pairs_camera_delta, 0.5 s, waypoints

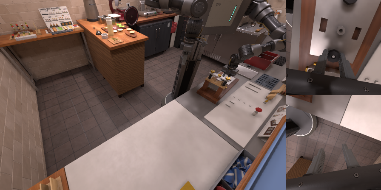R 272 -224 785, 0 71 71, -35 66 -66, 42. L 735 -140 1076, -1 70 71, 65 54 -53, 27. Base. Camera 1580, 0 -70 -71

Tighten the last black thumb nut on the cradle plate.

R: position x=-1 y=+0 z=+0 | L: position x=+0 y=+0 z=+1 rotation rx=-0.3 ry=+47.7 rz=+48.0 grip=-27 | base forward=+0 left=+0 turn_left=+0.0
